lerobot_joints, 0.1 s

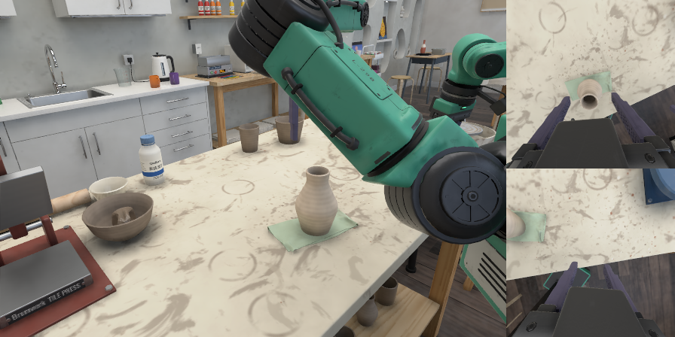R joints 123 22 -107 103 111 -74 46, 471 4 153, 15 9 -98, 50 -87 0, 50. L joints -24 135 37 98 130 -89 53, 454 281 225, 0 0 -100, 35 -94 0, 80. Torso joints 758. Camera -230 376 444, 91 5 -41, 4 -100 -4
{"right_j1.pos": 122.8, "right_j2.pos": 22.4, "right_j3.pos": -106.7, "right_j4.pos": 103.5, "right_j5.pos": 111.4, "right_j6.pos": -73.6, "right_j7.pos": 45.8, "right_grip.pos": 63, "left_j1.pos": -23.8, "left_j2.pos": 134.7, "left_j3.pos": 37.4, "left_j4.pos": 98.4, "left_j5.pos": 130.2, "left_j6.pos": -88.6, "left_j7.pos": 52.5, "left_grip.pos": 100, "t1.pos": 757.7}

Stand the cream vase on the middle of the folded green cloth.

{"done": true}
